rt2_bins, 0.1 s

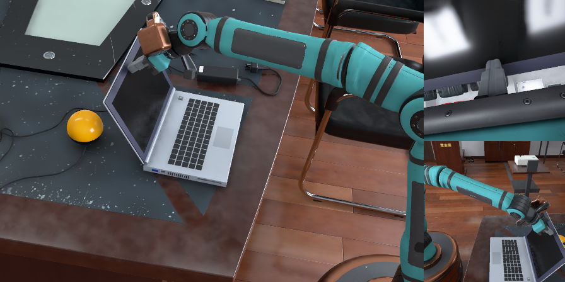R 869 363 220, 55 50 -67, -67 74 0, 0. Camera -35 870 1065, 51 -45 -73, -60 -80 8

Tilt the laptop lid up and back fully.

0 132 132 125 128 128 128 255
